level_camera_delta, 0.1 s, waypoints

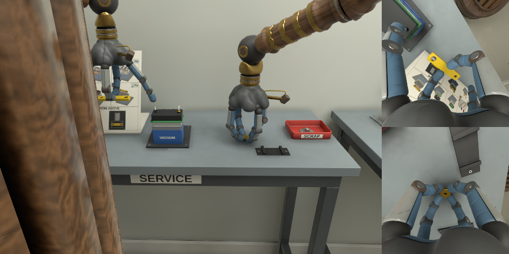R 173 446 864, 0 100 0, -93 0 -38, 21, tips 0 -20 178, 20 0 178, -1 20 177, -20 -1 178. L -247 306 863, -2 100 -5, 1 -5 -100, 16, tips 0 18 162, 121 0 175, 0 -18 162, -121 0 175. Base. Camera 465, -1 43 90, 100 2 0

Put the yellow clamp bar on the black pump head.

R500500500500500500486t500518490i474499484m499476486r526500484 L547500502498502500486t500497498i501500499m500504498r500500500 B500500500
